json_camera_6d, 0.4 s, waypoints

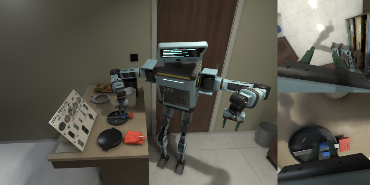R -138 176 1407, 4 87 49, 99 -9 7, 28. L 579 222 1034, 4 87 50, -87 -22 45, 60. Base. Camera 1773, -5 -87 -50
{"right": {"position": [-0.138, 0.176, 1.407], "rotation": [-0.102, -0.481, 0.871, 0.994, -0.088, 0.067], "gripper": 0.028}, "left": {"position": [0.579, 0.222, 1.034], "rotation": [-0.500, 0.450, -0.740, -0.865, -0.221, 0.450], "gripper": 0.060}, "base": [0.000, 0.000, 0.000]}

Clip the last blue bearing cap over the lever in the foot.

{"right": {"position": [-0.137, 0.181, 1.411], "rotation": [-0.101, -0.482, 0.871, 0.994, -0.086, 0.068], "gripper": 0.000}, "left": {"position": [0.579, 0.222, 1.034], "rotation": [-0.500, 0.450, -0.740, -0.865, -0.221, 0.451], "gripper": 0.060}, "base": [0.000, 0.000, 0.000]}
